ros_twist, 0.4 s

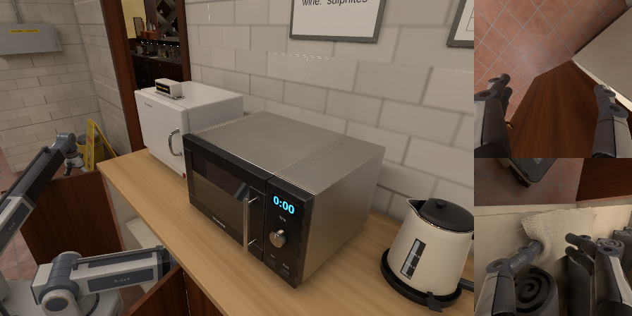R 302 -462 544, 36 43 -83, 59 58 56, 38, tips 0 -29 146, 12 27 146, -12 27 147. L 683 170 758, 0 0 -100, 0 -100 0, 126, tips 0 75 145, 12 -74 147, -12 -74 147. Camera -491 -765 1520, 89 6 -46, 6 -100 -1

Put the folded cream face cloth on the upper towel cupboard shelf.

right_twist: {linear: {x: 0.027, y: 0.028, z: 0.045}, angular: {x: 0.17, y: -0.12, z: 0.02}}
right_gripper: {position: 0.036}
right_thumb: {thumb_x: 0.000, thumb_y: 0.000, thumb_z: 0.000}
right_index: {index_x: 0.000, index_y: 0.000, index_z: 0.000}
right_middle: {middle_x: 0.000, middle_y: 0.000, middle_z: 0.000}
left_twist: {linear: {x: 0.000, y: 0.000, z: 0.000}, angular: {x: 0.00, y: 0.00, z: 0.00}}
left_gripper: {position: 0.126}
left_thumb: {thumb_x: 0.000, thumb_y: 0.000, thumb_z: 0.000}
left_index: {index_x: 0.000, index_y: 0.000, index_z: 0.000}
left_middle: {middle_x: 0.000, middle_y: 0.000, middle_z: 0.000}
